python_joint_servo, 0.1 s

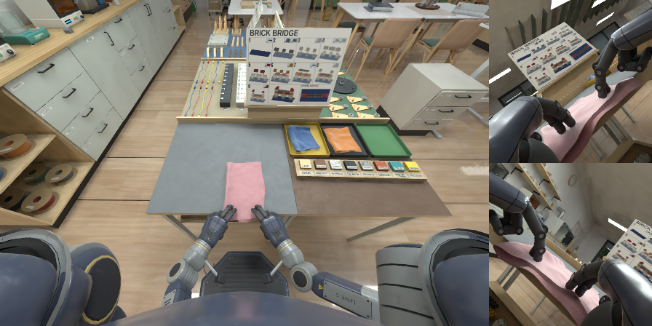R joints -69 -43 4 99 -115 -41 132, 302 -58 -17, 60 33 -73, 64 35 69, 70, tips 15 4 125, 24 90 125, 7 90 125, -10 40 66, -21 39 60. L joints 18 -46 -8 99 112 -43 -134, 301 62 -17, 60 -32 -73, -64 35 -68, 70, tips 15 -4 125, 24 -90 125, 6 -90 125, -10 -40 66, -22 -39 59. Torso joints 533. Base. Head 0 54. Camera 102 -1 644, 58 0 -81, 0 -100 0
right.servo_j([-1.205, -0.745, 0.069, 1.721, -2.011, -0.712, 2.311])
right.gripper.move(0.070)
right.move_thumb(0.015, 0.004, 0.125)
right.move_index(0.024, 0.090, 0.125)
right.move_middle(0.007, 0.090, 0.125)
right.move_ring(-0.010, 0.040, 0.066)
right.move_little(-0.021, 0.039, 0.060)
left.servo_j([0.315, -0.802, -0.133, 1.731, 1.950, -0.746, -2.345])
left.gripper.move(0.070)
left.move_thumb(0.015, -0.004, 0.125)
left.move_index(0.024, -0.090, 0.125)
left.move_middle(0.006, -0.090, 0.125)
left.move_ring(-0.010, -0.040, 0.066)
left.move_little(-0.022, -0.039, 0.059)
torso.move(0.533)
base.move(0.000, 0.000, 0.000)
head.move(0.001, 0.949)

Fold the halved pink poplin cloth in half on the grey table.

right.servo_j([-1.206, -0.739, 0.081, 1.718, -2.003, -0.696, 2.307])
right.gripper.move(0.069)
right.move_index(0.024, 0.088, 0.125)
right.move_middle(0.006, 0.089, 0.125)
right.move_ring(-0.010, 0.040, 0.065)
right.move_little(-0.021, 0.039, 0.059)
left.servo_j([0.312, -0.786, -0.137, 1.728, 1.941, -0.733, -2.331])
left.move_index(0.024, -0.089, 0.125)
left.move_middle(0.006, -0.090, 0.126)
left.move_little(-0.021, -0.040, 0.059)
